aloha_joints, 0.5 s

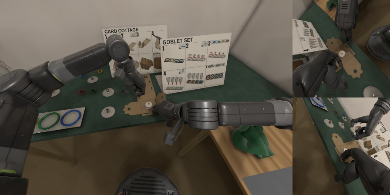R joints 93 43 -88 138 50 -72 53, 389 -55 52, 10 -5 -99, 71 70 3, 55, tips 15 14 124, 24 84 126, 6 83 125, -10 40 66, -22 39 60. L joints 98 31 -78 95 94 -86 -18, 490 90 101, -5 36 -93, -13 92 36, 17, tips 16 -18 107, 21 -57 110, 6 -43 74, -10 -40 66, -22 -39 60. Torso joints 177. Base. Head 3 40. Camera 163 4 473, 64 4 -77, 5 -100 -1
[1.710, 0.544, -1.356, 1.657, 1.649, -1.507, -0.315, 0.18, 0.016, -0.018, 0.107, 0.021, -0.057, 0.110, 0.006, -0.043, 0.074, -0.010, -0.040, 0.066, -0.022, -0.039, 0.060, 1.622, 0.750, -1.542, 2.410, 0.872, -1.252, 0.933, 0.57, 0.015, 0.014, 0.124, 0.024, 0.084, 0.126, 0.006, 0.083, 0.125, -0.010, 0.040, 0.066, -0.022, 0.039, 0.060, 0.177, 0.000, 0.000, 0.000, 0.053, 0.699]

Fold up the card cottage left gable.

[1.664, 0.687, -1.327, 1.699, 1.701, -1.468, -0.480, 0.22, 0.016, -0.017, 0.107, 0.021, -0.064, 0.114, 0.006, -0.043, 0.074, -0.010, -0.040, 0.066, -0.021, -0.039, 0.060, 1.661, 0.818, -1.574, 2.400, 0.914, -1.100, 0.582, 0.43, 0.015, 0.021, 0.124, 0.024, 0.073, 0.125, 0.006, 0.075, 0.125, -0.010, 0.040, 0.065, -0.021, 0.038, 0.059, 0.178, 0.000, 0.000, 0.000, 0.053, 0.699]
